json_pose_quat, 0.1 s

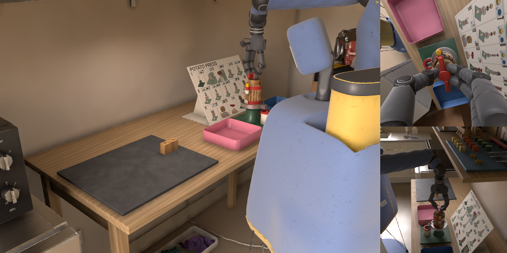R 645 -187 248, 0 0 -100, 100 -4 0, 16, tips 0 -20 176, 15 15 177, -15 23 177. Base. Camera -702 816 645, 83 -41 -37, -45 -90 0
{"arm": {"position": [0.645, -0.187, 0.248], "rotation": [0.000, -0.721, -0.693, 0.001], "gripper": 0.016, "thumb": [0.000, -0.020, 0.176], "index": [0.015, 0.015, 0.177], "middle": [-0.015, 0.023, 0.177]}, "base": [0.000, 0.000, 0.000]}

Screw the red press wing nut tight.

{"arm": {"position": [0.646, -0.188, 0.252], "rotation": [0.000, -0.721, -0.692, 0.001], "gripper": 0.002, "thumb": [0.000, -0.011, 0.173], "index": [0.015, 0.010, 0.175], "middle": [-0.015, 0.019, 0.176]}}
